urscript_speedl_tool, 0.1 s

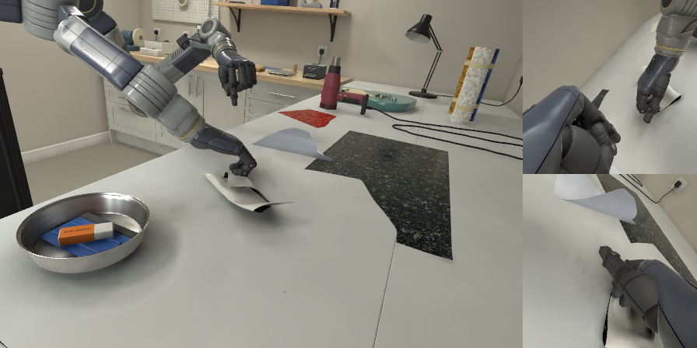R -48 294 606, 15 99 6, 90 -16 40, 0, tips 64 96 80, 22 66 96, 6 65 101, -12 62 96, -29 57 83. L -50 159 772, 20 91 -37, -42 42 80, 0, tips 21 -44 80, 18 -48 125, 6 -43 75, -10 -40 66, -22 -39 60. Camera 282, 4 41 91, 100 -9 0

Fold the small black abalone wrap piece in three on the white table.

speedl(in_tool([-0.070, 0.010, 0.002, 0.00, 0.00, 0.00]), a=5) # right
rq_move(255) # right
set_thumb([0.000, 0.000, 0.000]) # right
set_index([0.000, 0.000, 0.000]) # right
set_middle([0.000, 0.000, 0.000]) # right
set_ring([0.000, 0.000, 0.000]) # right
set_little([0.000, 0.000, 0.000]) # right
speedl(in_tool([0.002, -0.012, 0.001, 0.00, 0.00, 0.00]), a=5) # left
rq_move(255) # left
set_thumb([0.000, 0.000, 0.000]) # left
set_index([0.000, 0.000, 0.000]) # left
set_middle([0.000, 0.000, 0.000]) # left
set_ring([0.000, 0.000, 0.000]) # left
set_little([0.000, 0.000, 0.000]) # left
